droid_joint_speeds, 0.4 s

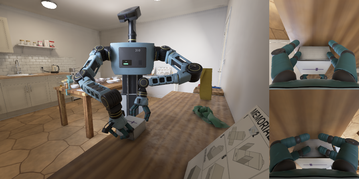R joints 51 16 -66 66 -113 87 -15, 468 -63 20, -24 15 -96, -54 -84 0, 17, tips 19 -17 109, 19 16 109, -19 17 109, -19 -17 109. L joints 60 34 -104 125 -142 75 158, 314 36 43, 22 -14 -97, 54 84 0, 75, tips 19 45 131, 19 -46 131, -19 -45 131, -19 46 131. Torso joints 759. Base. Camera 1010 -15 377, -98 3 -21, 3 100 0

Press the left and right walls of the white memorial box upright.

[0.15, 0.18, 0.02, 0.22, -0.06, 0.11, 0.05, 0.34, 0.000, -0.076, 0.049, 0.000, 0.079, 0.053, 0.000, 0.095, 0.056, 0.000, -0.092, 0.055, 0.23, 0.31, 0.14, 0.16, 0.75, 0.21, -0.34, 0.17, 0.000, 0.022, 0.000, 0.000, -0.022, 0.001, 0.000, -0.029, 0.000, 0.000, 0.030, 0.001, 0.003, 0.000, 0.000, 0.000]
